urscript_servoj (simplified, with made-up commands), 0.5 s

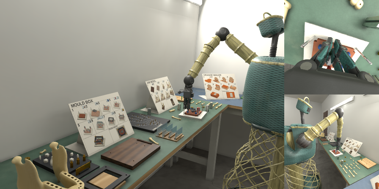R joints 131 -3 32 110 -43 -33 51, 632 62 927, 0 0 -100, 20 -98 0, 8. Torso joints 683. Base. Camera -273 1917 1487, 58 -78 -22, -79 -61 4
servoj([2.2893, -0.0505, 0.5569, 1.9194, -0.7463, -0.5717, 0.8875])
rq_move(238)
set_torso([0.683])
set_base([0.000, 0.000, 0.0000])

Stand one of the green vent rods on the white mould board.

rq_move(214)
set_base([0.000, 0.000, 0.0004])
